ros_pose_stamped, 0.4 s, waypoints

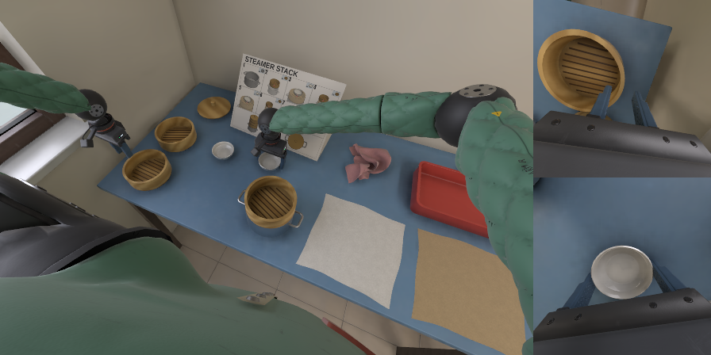R 666 272 14, 0 -1 -100, 1 100 -1, 92. L 421 747 97, 0 0 -100, 1 100 0, 37. Base. Head 25 55. Camera 127 40 754, 51 24 -82, 42 -91 0
right_pose: {position: {x: 0.6664, y: 0.2723, z: 0.0141}, orientation: {x: -0.004, y: -1.000, z: 0.003, w: 0.001}}
right_gripper: {position: 0.0919}
left_pose: {position: {x: 0.4207, y: 0.7471, z: 0.0969}, orientation: {x: -0.005, y: -1.000, z: -0.001, w: 0.001}}
left_gripper: {position: 0.0371}
base: {forward: 0.0000, left: 0.0000, turn_left: 0.000}
head: {pan: 0.435, tilt: 0.959}

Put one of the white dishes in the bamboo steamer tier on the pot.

right_pose: {position: {x: 0.6662, y: 0.2722, z: 0.0143}, orientation: {x: -0.005, y: -1.000, z: 0.002, w: 0.000}}
right_gripper: {position: 0.0864}
left_pose: {position: {x: 0.4207, y: 0.7469, z: 0.0970}, orientation: {x: -0.005, y: -1.000, z: -0.001, w: 0.001}}
base: {forward: 0.0001, left: 0.0000, turn_left: 0.000}
head: {pan: 0.434, tilt: 0.959}
